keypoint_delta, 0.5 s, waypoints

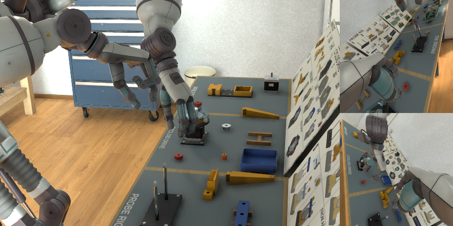R -81 432 1181, 29 95 -13, 85 -20 48, 11, tips 22 36 153, 23 81 155, 9 54 92. L -1 590 1357, -2 100 1, -60 -1 80, 42, tips 22 -26 153, 34 -89 154, 9 -89 154. Base. Camera 691, -1 37 93, 100 4 0

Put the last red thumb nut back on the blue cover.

R500500499497502498504500502t500499500i500500500m499500500 L499569490490501494514500503t500500500m500499500 B500500500
